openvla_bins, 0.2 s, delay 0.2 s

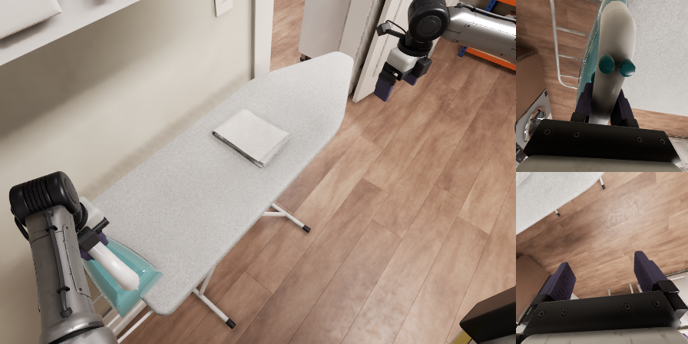R 341 -214 797, -2 58 81, 81 -47 36, 94. L -334 144 645, -2 59 81, 61 -63 47, 29. Base. Camera 1640, 2 -58 -81

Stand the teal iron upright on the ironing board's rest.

128 128 128 128 128 128 255 118 144 123 127 131 130 0 128 128 128
